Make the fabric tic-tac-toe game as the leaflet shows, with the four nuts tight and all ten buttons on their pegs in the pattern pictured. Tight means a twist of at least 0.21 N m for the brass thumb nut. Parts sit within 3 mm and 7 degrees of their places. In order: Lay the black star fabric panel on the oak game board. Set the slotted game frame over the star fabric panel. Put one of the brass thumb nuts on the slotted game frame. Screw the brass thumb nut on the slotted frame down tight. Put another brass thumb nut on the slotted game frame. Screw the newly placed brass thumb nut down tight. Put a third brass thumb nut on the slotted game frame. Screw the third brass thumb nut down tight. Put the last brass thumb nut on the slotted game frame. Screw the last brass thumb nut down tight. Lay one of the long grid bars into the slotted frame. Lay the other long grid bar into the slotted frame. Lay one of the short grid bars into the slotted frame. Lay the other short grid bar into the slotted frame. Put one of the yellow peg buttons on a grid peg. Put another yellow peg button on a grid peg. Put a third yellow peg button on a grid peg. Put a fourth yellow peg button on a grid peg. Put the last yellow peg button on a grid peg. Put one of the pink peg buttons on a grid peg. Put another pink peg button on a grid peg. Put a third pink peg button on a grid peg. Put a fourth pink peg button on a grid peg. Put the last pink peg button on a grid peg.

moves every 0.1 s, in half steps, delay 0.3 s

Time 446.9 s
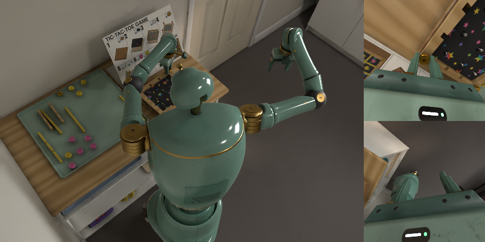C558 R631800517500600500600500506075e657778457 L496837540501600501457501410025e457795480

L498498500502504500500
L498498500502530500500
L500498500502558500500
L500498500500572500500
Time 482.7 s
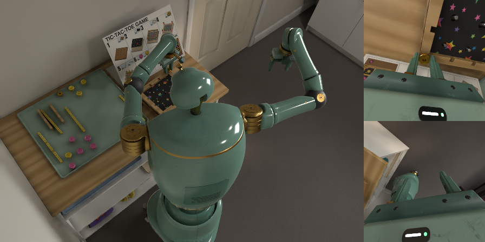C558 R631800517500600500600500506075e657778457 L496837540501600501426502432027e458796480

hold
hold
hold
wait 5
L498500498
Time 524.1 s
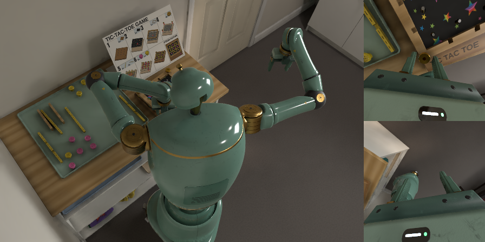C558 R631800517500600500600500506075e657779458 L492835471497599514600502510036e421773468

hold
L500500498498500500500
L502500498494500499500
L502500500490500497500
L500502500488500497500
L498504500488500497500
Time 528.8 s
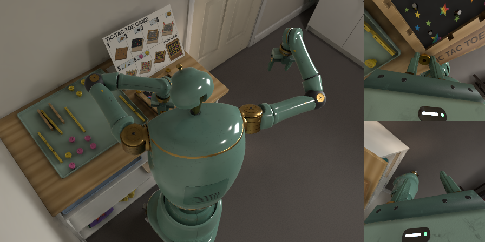C558 R631800517500600500600500506075e657779458 L492836471500600500600500492027e420777467

L500498498500530500500
L500498498500530500500
L500498498500532500500
L500498498500532500500
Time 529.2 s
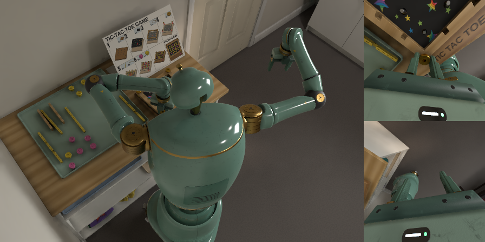C558 R631800517500600500600500506075e657779458 L492836471500600500595500469027e419779467

L500498498500532500500
L500498498500532500500
L500498498500532500500
L500498498500530500500
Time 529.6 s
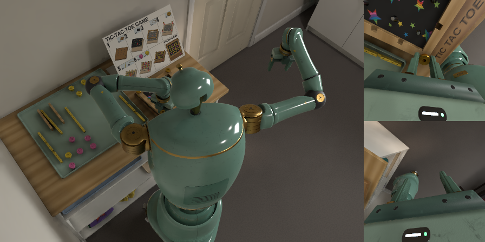C558 R631800517500600500600500506075e657779458 L492836471500600500585500448027e419781467

L500498498500530500500
L500498498500532500500
L500498498500526500500
hold
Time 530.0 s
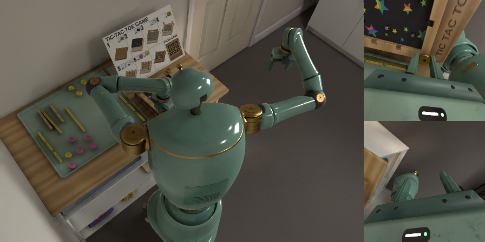C558 R631800517500600500600500506075e657779458 L492836471500600500571500430027e419783467

hold
hold
L500498498500518500500
L500498498500548500500
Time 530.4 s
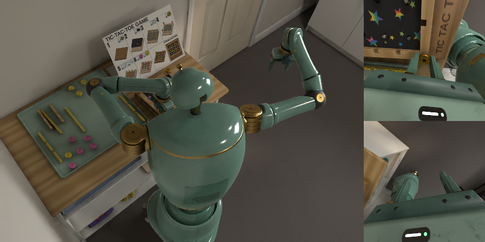C558 R631800517500600500600500506075e657779458 L492836471500600500558500418027e419784467

L500498498500570500500
L500498498500578500500
L500498498500580500500
L500498498500580500500
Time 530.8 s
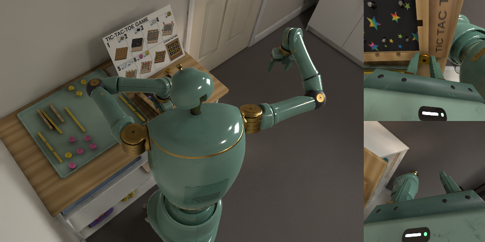C558 R631800517500600500600500506075e657779458 L492836471500600500544500410027e420785467

L500498498500578500500
L500498498500578500500
L500498498500580500500
L500498498500580500500
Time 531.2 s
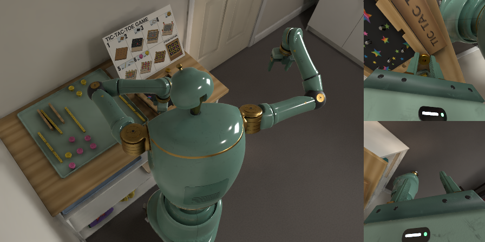C558 R631800517500600500600500506075e657779458 L492836471500600500488500401027e420790467

L500498498500580500500
L500498498500578500500
L500498500500578500500
L500500500500578498500
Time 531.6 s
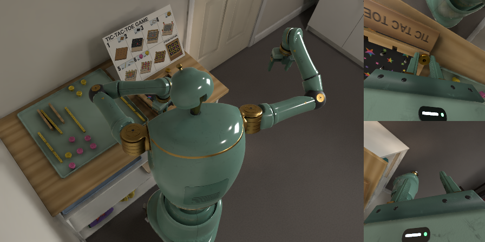C558 R631800517500600500600500506075e657779458 L492836471500600500435500424027e421795466

L500500500500580498500
L500500500500580500500
L500498500500578500500
L500498500500578500500
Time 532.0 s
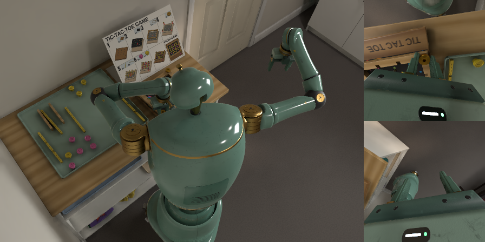C558 R631800517500600500600500506075e657779458 L491836471500600500404500471027e422800466

L500498500500580500500
L500498500500580498500
L500498500500578498500
L500498500502578498500
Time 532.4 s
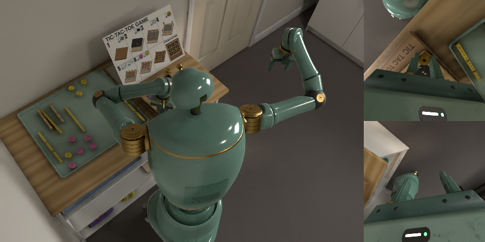C558 R631800517500600500600500506075e657779458 L491836471500600499404500529027e423804465

L500500500502580500500
L500500498500580500500
L500500498500578500500
L500500498500578500500
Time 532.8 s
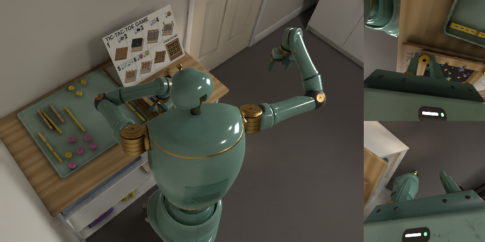C558 R631800517500600500600500506075e657779458 L491836471500600500436500577027e425809464

L500500500500580500500
L500498500500580500500
L500498500500578498500
L500498500500578498500
